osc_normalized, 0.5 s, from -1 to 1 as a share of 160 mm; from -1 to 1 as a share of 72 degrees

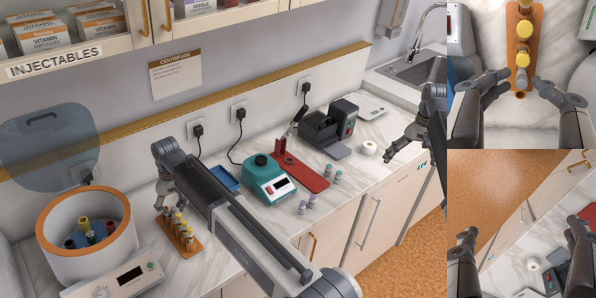R 683 -170 221, 0 0 -100, 0 100 0, 126, tips 0 -75 146, 12 74 147, -12 74 147. L 443 577 109, 0 -1 -100, -70 71 -1, 29, tips 0 23 145, 12 -23 146, -12 -23 146. Camera -329 288 1000, 77 13 -62, 16 -99 0

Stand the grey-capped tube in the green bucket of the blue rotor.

[0.000, 0.000, 0.000, 0.000, 0.000, 0.000, -1.00, 0.000, 0.000, 0.000, 0.000, 0.000, 0.000, 0.000, 0.000, 0.000, 0.000, 0.000, 0.000, 0.000, 0.000, 0.000, 0.72, 0.000, -0.046, -0.002, 0.000, 0.039, -0.001, 0.000, 0.041, -0.001]
